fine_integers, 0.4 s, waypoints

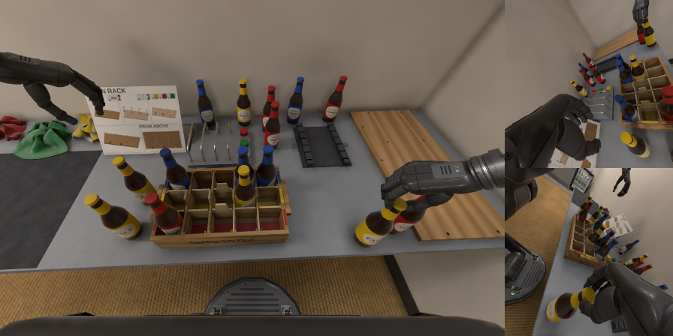R 276 -329 1023, 1 0 -100, 35 94 0, 20, tips 16 30 124, 21 66 125, 4 64 125, -13 59 122, -28 61 110. L 442 379 1145, 5 -7 -100, -57 82 -9, 40, tips 15 -19 125, 21 -74 125, 4 -74 126, -13 -75 122, -28 -76 110. Base. Head 0 52. Camera 72 -1 1423, 61 0 -79, 0 -100 0
27564,-32928,102306,5534,30864,8,1985,1552,3017,12419,2116,6590,12548,387,6413,12548,-1279,5907,12177,-2770,6128,10959,44167,37886,114514,-9283,29735,-1298,3998,1516,-1923,12455,2125,-7439,12547,397,-7402,12559,-1259,-7455,12158,-2784,-7622,10954,0,0,0,5,8996

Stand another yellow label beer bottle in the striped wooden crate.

27583,-32806,108913,5530,30859,17,441,1565,4645,11906,2024,5672,12327,458,5601,12349,-1279,5807,12177,-2770,6028,10959,44155,37920,114507,-9279,29725,-1312,4015,1548,-1964,12455,2122,-7443,12544,401,-7395,12554,-1256,-7460,12155,-2776,-7565,10952,0,0,-1,-15,9002
